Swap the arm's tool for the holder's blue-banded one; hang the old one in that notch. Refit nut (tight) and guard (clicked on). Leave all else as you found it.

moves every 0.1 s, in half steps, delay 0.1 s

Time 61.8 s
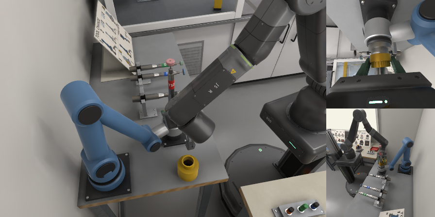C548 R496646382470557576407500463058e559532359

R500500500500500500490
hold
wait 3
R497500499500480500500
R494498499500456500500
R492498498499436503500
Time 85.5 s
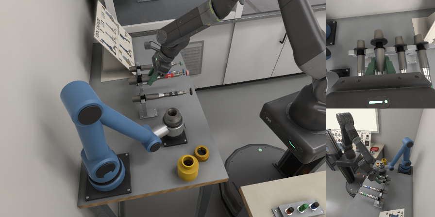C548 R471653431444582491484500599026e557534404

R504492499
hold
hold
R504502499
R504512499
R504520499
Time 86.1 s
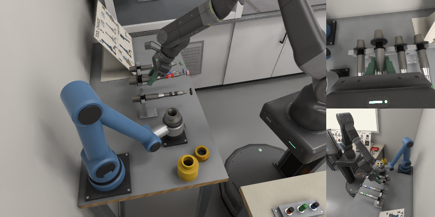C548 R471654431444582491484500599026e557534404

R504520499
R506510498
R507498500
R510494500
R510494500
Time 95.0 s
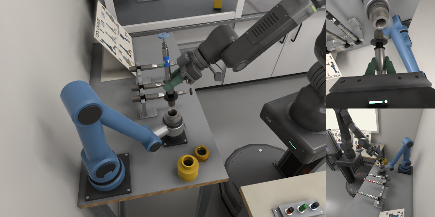C548 R492619383422561488508490401026e594511378

R512496468515476512500e499500496
R507508478511484509500e488504496
R500516490504492507500e479506497
R501518497500498500500e478508500
R502512503e519494553
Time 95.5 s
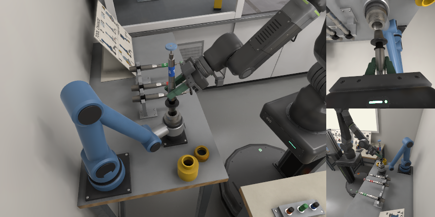C548 R493621378420557482522500402026e591512377

R504502502e529490553
Re531490554
Re529490553
hold
hold
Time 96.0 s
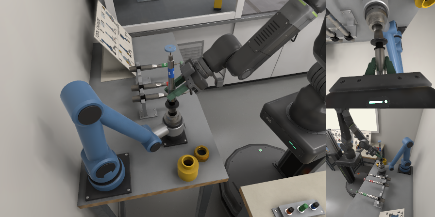C548 R493623378420557482522499402026e589513377

R504508502501500502500
R505516504
R504522502
R503524501
R504526499
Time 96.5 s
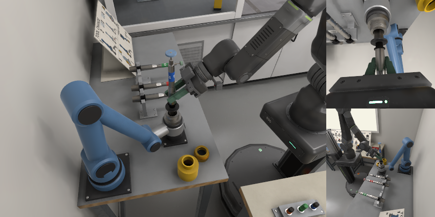C548 R493628379420557482522500402026e584515377

R504524499
R504520499
R503516501
R503510501
R504504499
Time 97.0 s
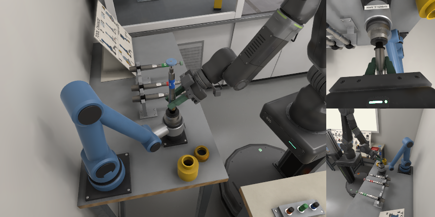C548 R493634379420557482522500402026e577518376

hold
hold
R503496501500500500500
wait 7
R503498501500500500524
hold
hold
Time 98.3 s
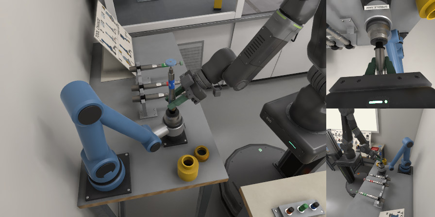C548 R493634379420557482522500402026e577518376

hold
hold
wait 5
R502500499
R500500500
hold
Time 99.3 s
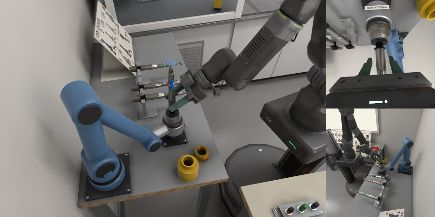C548 R493634379420557482522500402050e577518376

hold
R506500501
R524500503
R544502504500500500525
R567504496500492500500
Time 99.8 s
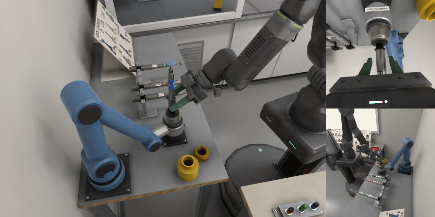C548 R495635379420557482522500402050e578517376

R582508478500482500500
R581518445500468500500
R569528417500456500500
R559540412500450500500
R552552424500450500500
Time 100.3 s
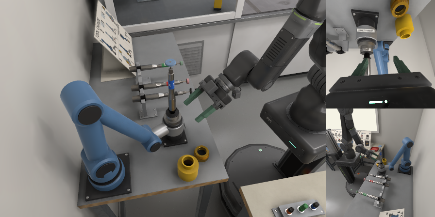C548 R515640366427557462547501412075e576519376

R540572444498448501500
R526584463497450499500
R512578482499460498500
R508560494500470500500
R506534498
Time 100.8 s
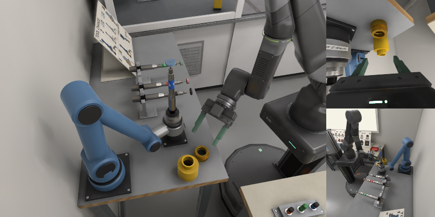C548 R523657355448557437577500436075e554533382

R503510501500494500500
R502500499500498500500
hold
R502504499
R498528494
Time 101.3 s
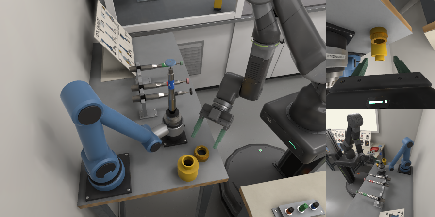C548 R523662355452557433581500442075e549538386

R495556489
R491578487
R491584487
R496560491
R501530497
